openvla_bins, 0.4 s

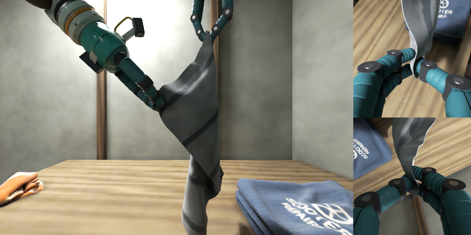R 77 -194 283, -3 97 24, -89 -13 43, 0, tips 0 -5 146, 12 2 147, -12 4 147. L -41 -36 242, 65 68 35, 36 13 -92, 0, tips 0 8 147, 12 -4 148, -12 -4 148. Base. Head 0 0. Camera 1116, 0 -100 0

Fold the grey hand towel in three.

139 131 123 127 169 144 0 128 128 128 128 128 128 128 128 128 117 109 129 131 144 153 0 128 128 128 128 128 128 128 128 128 128 128 128 128 128
